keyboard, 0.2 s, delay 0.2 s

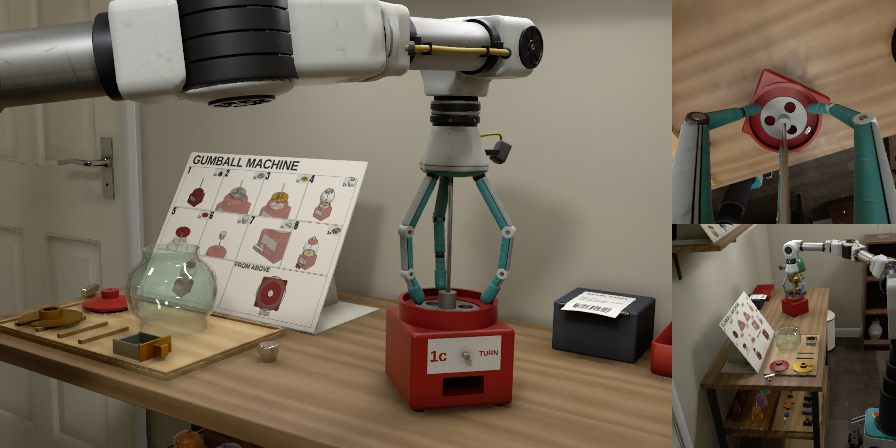R 141 227 935, -1 100 -1, 7 -1 -100, 81, tips 0 -47 199, 40 23 200, -41 23 200. Base. Camera 359, 0 15 99, 100 0 0

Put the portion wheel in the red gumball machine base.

> a10 r22 w1 e2
